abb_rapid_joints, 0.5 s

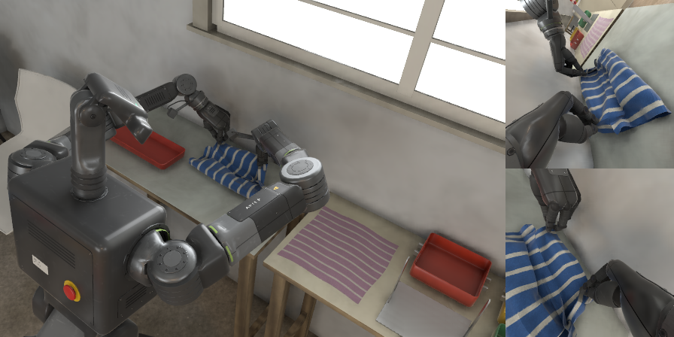R joints 112 19 -114 76 81 -41 40, 660 -30 837, 3 0 -100, 89 45 3, 0, tips 19 51 123, 27 48 125, 7 43 124, -10 43 56, -22 42 51. L joints 82 29 -56 58 95 -72 -72, 676 156 834, 28 -6 -96, -6 100 -8, 0, tips 16 -40 125, 25 -50 126, 6 -49 126, -11 -43 56, -22 -42 51. Torso joints 177. Base. Camera -319 -608 1757, 65 41 -64, 58 -81 7
T_ROB_R: MoveAbsJ [112.3,18.8,-113.7,76.1,81.1,-41.4,39.9], vmax, fine, tool0;
T_ROB_R: g_MoveTo 0.0;
T_ROB_R: Set_thumb [18.5,51.0,123.3];
T_ROB_R: Set_index [26.8,48.1,125.0];
T_ROB_R: Set_middle [6.5,43.0,123.7];
T_ROB_R: Set_ring [-9.9,42.6,55.9];
T_ROB_R: Set_little [-21.7,42.1,50.7];
T_ROB_L: MoveAbsJ [81.9,28.6,-55.6,57.9,94.9,-71.5,-72.0], vmax, fine, tool0;
T_ROB_L: g_MoveTo 0.0;
T_ROB_L: Set_thumb [15.9,-39.7,125.0];
T_ROB_L: Set_index [24.7,-49.8,125.5];
T_ROB_L: Set_middle [6.4,-48.7,125.8];
T_ROB_L: Set_ring [-10.6,-42.8,56.1];
T_ROB_L: Set_little [-21.8,-41.7,51.2];
Set_torso [176.6];
Set_base [0.0,0.0,0.0];

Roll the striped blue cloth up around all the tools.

T_ROB_R: MoveAbsJ [111.1,21.0,-111.3,75.9,85.6,-39.8,27.1], vmax, fine, tool0;
T_ROB_R: Set_thumb [17.3,68.9,114.2];
T_ROB_R: Set_index [20.4,37.2,120.6];
T_ROB_R: Set_middle [5.2,37.0,119.9];
T_ROB_R: Set_ring [-10.4,42.1,56.6];
T_ROB_R: Set_little [-21.3,42.1,50.6];
T_ROB_L: MoveAbsJ [81.2,30.2,-55.2,61.2,94.3,-70.4,-71.2], vmax, fine, tool0;
T_ROB_L: g_MoveTo 0.3;
T_ROB_L: Set_thumb [17.8,-65.8,114.0];
T_ROB_L: Set_index [19.7,-36.7,119.5];
T_ROB_L: Set_middle [4.9,-36.4,118.7];
T_ROB_L: Set_ring [-10.8,-42.9,55.8];
T_ROB_L: Set_little [-22.0,-41.6,51.5];
Set_base [0.0,-0.1,0.0];
